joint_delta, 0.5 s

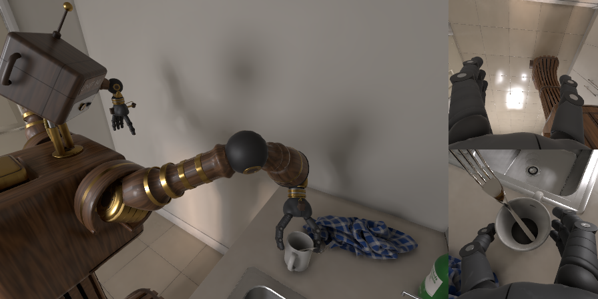R joints -40 130 86 -71 92 64, 380 -635 982, -61 -35 -71, -50 87 0, 95, tips 0 -55 147, 23 57 148, 0 57 148, -23 57 148. L joints -3 147 114 -36 67 -76, 434 371 1141, 0 0 -100, 0 -100 0, 126, tips 0 76 145, 23 -74 147, 0 -74 147, -23 -74 147. Torso joints 673. Camera -137 -731 1569, 72 53 -45, 59 -81 -2

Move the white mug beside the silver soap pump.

R502498501498501500490t500503498i500493499m500493499r500493499
